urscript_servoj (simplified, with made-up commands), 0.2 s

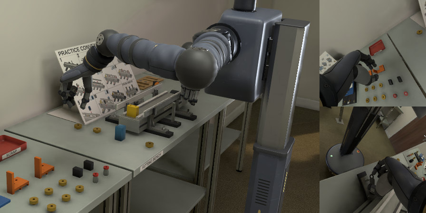R joints 57 72 -85 132 97 -62 -76, 275 -202 64, 10 -1 -100, -58 81 -7, 3, tips 17 33 107, 19 58 108, 6 44 66, -10 42 59, -21 41 53. L joints 78 107 -77 131 73 -57 36, 393 431 222, 0 0 -100, -100 -9 0, 21, tips 15 -28 125, 24 -65 125, 6 -64 125, -10 -40 66, -21 -39 60. Torso joints 751. Base. Camera -343 1501 684, 38 -86 -33, -90 -43 7
right: servoj([1.0003, 1.2633, -1.4753, 2.3089, 1.6889, -1.0872, -1.3264])
right: rq_move(246)
right: set_thumb([0.017, 0.033, 0.107])
right: set_index([0.019, 0.058, 0.108])
right: set_middle([0.006, 0.044, 0.066])
right: set_ring([-0.010, 0.042, 0.059])
right: set_little([-0.021, 0.041, 0.053])
left: servoj([1.3539, 1.8628, -1.3375, 2.2828, 1.2720, -1.0003, 0.6320])
left: rq_move(199)
left: set_thumb([0.015, -0.028, 0.125])
left: set_index([0.024, -0.065, 0.125])
left: set_middle([0.006, -0.064, 0.125])
left: set_ring([-0.010, -0.040, 0.066])
left: set_little([-0.021, -0.039, 0.060])
set_torso([0.751])
set_base([0.000, 0.000, 0.0000])

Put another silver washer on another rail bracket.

right: servoj([0.9716, 1.2536, -1.4885, 2.2847, 1.6718, -1.0622, -1.3516])
right: rq_move(255)
right: set_thumb([0.017, 0.037, 0.105])
right: set_index([0.019, 0.053, 0.106])
right: set_middle([0.006, 0.045, 0.067])
right: set_ring([-0.010, 0.042, 0.058])
left: servoj([1.3538, 1.8635, -1.3383, 2.2820, 1.2724, -0.9987, 0.6309])
left: set_index([0.023, -0.064, 0.125])
left: set_ring([-0.010, -0.041, 0.066])
set_base([0.000, 0.000, -0.0001])
